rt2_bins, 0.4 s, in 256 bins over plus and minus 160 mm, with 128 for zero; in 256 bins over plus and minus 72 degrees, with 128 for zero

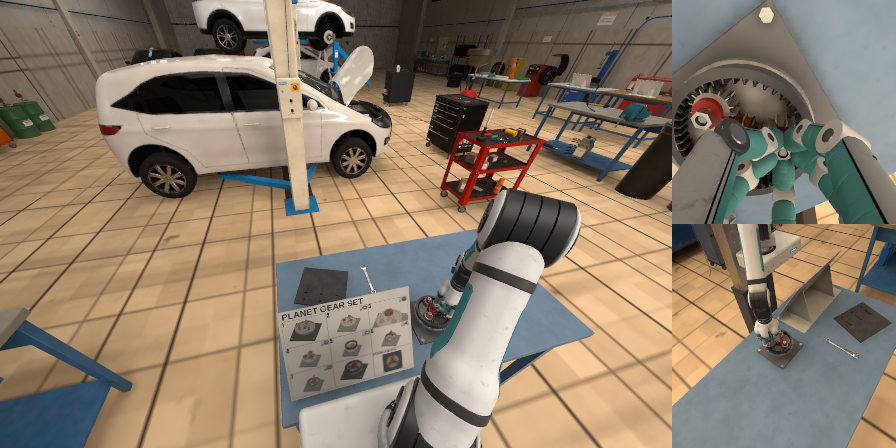R 382 -346 92, 0 0 -100, -100 -5 0, 11, tips 0 -13 145, 11 -5 145, 9 9 146, -9 12 146, -13 -3 146. Base. Camera 25 165 883, 76 -18 -63, -23 -97 0

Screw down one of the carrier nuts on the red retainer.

0 128 128 129 127 129 70 255 128 128 128 128 128 128 128 128 128 128 128 128 128 126 129 128 128 128
